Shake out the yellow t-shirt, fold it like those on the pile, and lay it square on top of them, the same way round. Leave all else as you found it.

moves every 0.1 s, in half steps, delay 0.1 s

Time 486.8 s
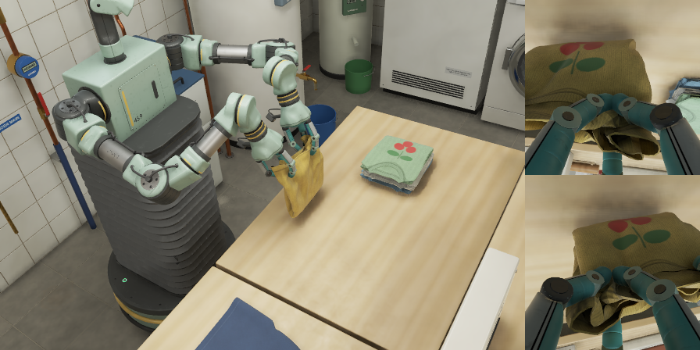C541 R490738519540592500582464545004t500491648i507504649m488506647e409716496 L505738542524592469512528595002t500506647i504497648m487492646e488705626

R509478493510500513500 L508476490510500513500
R507476494508500512500 L507476494508500512500m517510490
R504474495508500512500 L506476496507500509500
R504474495506500511500 L504478495507500509500
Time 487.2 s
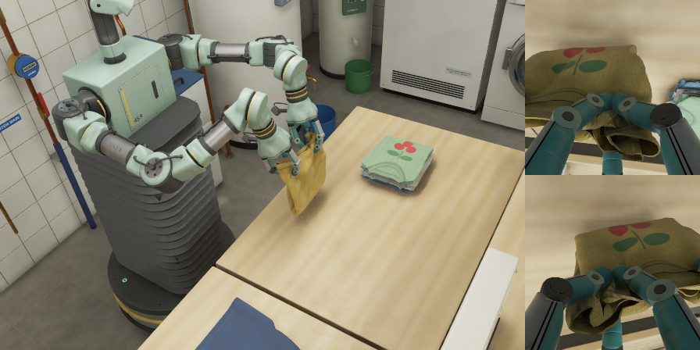C541 R492734518532595505585469543004t500491648i507504649m489506647e412709500 L507735541516596475510524597002t500506647i504497648m487492646e487700621

R504476495507500509500 L504478495507500509500
R504478495507500509500 L503478497507500509500
R502478494507500509500 L502480496507500509500
R501480498506500507500 L502482496506500507500
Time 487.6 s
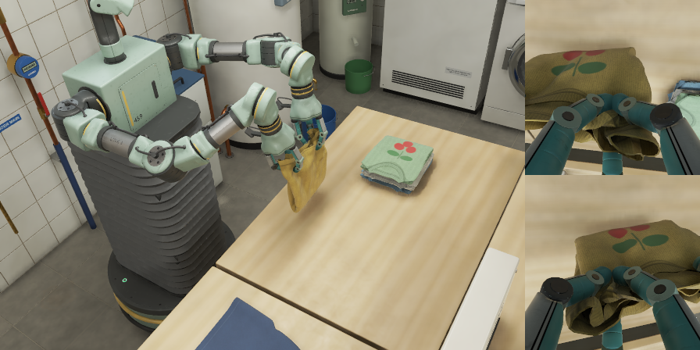C541 R493731517526596509587472542004t500491648i507504649m489506647e414705502 L508732540510597479509520597002t500506647i504497648m487492646e486697617

R498484499502500505500 L500486496504500506500
R496490500
hold
L497496501
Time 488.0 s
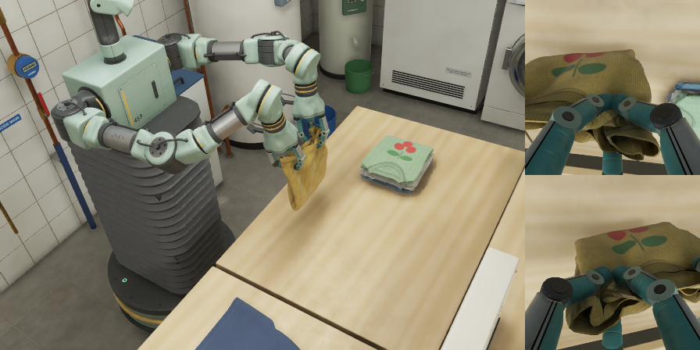C541 R493729517522597511588475541004t500491648i507504649m489506647e416701505 L509730539506598482508518598002t500506647i504497648m487492646e484694614

hold
hold
B501502498
B505508493
R497498501502500501500 B511517485
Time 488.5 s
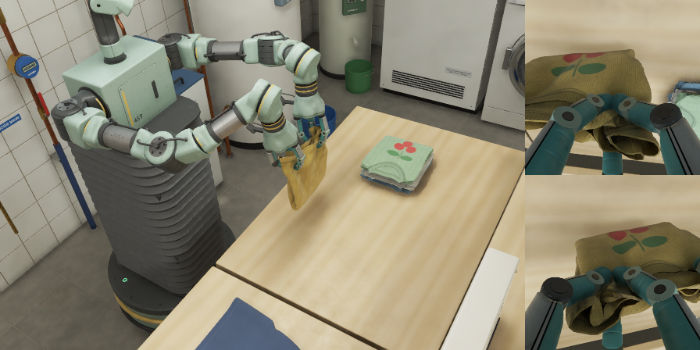C541 R493728516523597511588475541004t500491648i507504649m489506647e416701505 L509729539506598482509518598002t500506647i504497648m487492646e484694614

B518527476
B524535469
B529542463
B533548457
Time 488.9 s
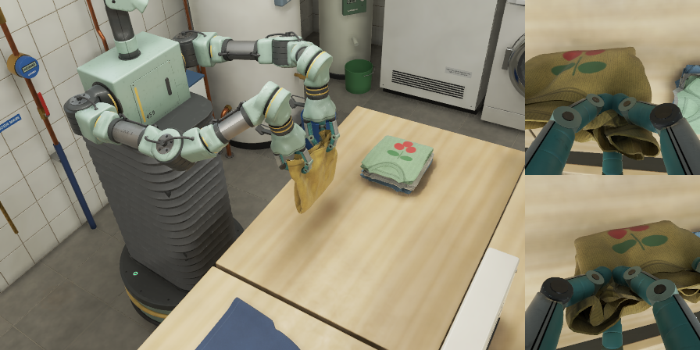C541 R500729512523597510591475534004t500491648i507504649m489506647e421701507 L517729533505598481516518597002t500506647i504497648m487493646e496694610

L497496503 B536552453
B538554450
B539556449
B539556450
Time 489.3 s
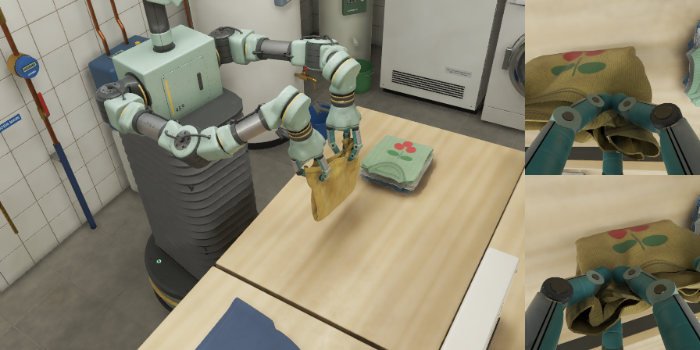C541 R511729502524597507595475521004t500491648i507503649m489507647e431701508 L531729521502598480530518594002t500506647i504497648m487493646e520694601

B537554452
B535550455
B532545458
B527539464
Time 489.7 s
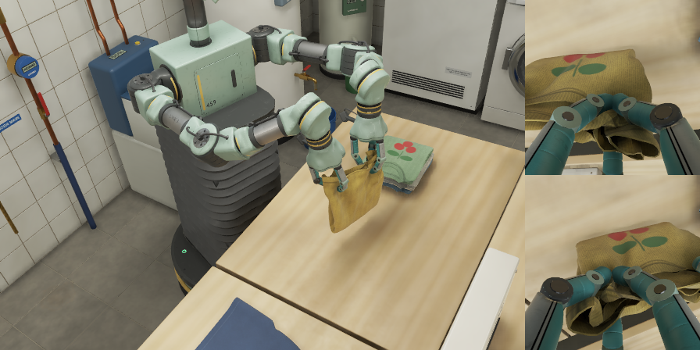C541 R521729492525597503597475508004t500491648i507503649m489507647e443701509 L544730508499598480542518589002t500506647i504497648m487493646e544694588

B521532471
B516524479
B510515487
hold
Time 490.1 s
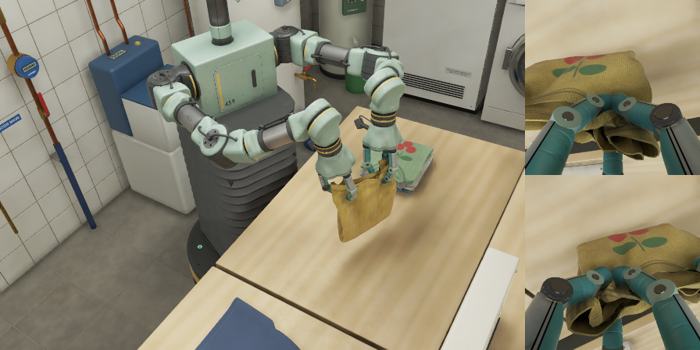C541 R526729485525597501597475500004t500491648i507503649m489507647e449701507 L549730499498598481549518585002t500506647i504497648m487493646e558694578

hold
hold
hold
hold
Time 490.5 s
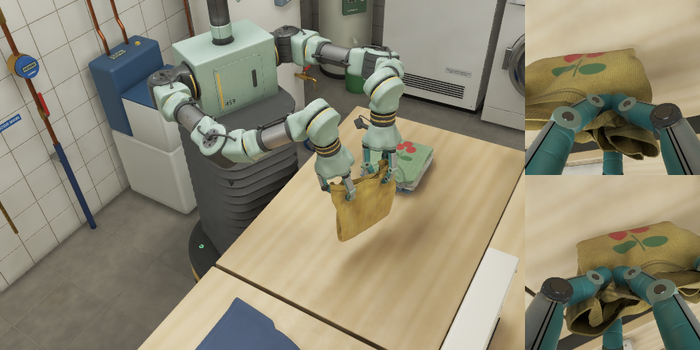C541 R525728485525597501597475499004t500491648i507503649m489507647e450701507 L549729499498598480550518585002t500506647i504497648m487493646e559694577

hold
hold
hold
hold
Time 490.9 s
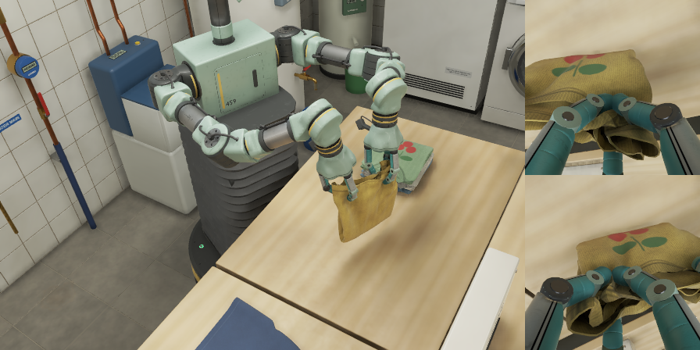C541 R526729485525597501597475499004t500491648i507503649m489507647e451701508 L550730499498598481550518585002t500506647i504497648m487493646e559694577

hold
hold
hold
hold
